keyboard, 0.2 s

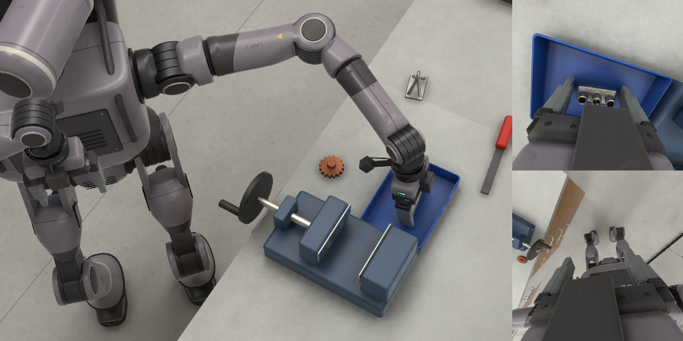R -428 1167 697, 0 100 0, -98 0 -21, 94. L 210 1487 818, 15 99 -7, -43 0 -90, 85. Camera 1507, -7 85 52, 100 9 0

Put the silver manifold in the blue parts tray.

L> a1 r2
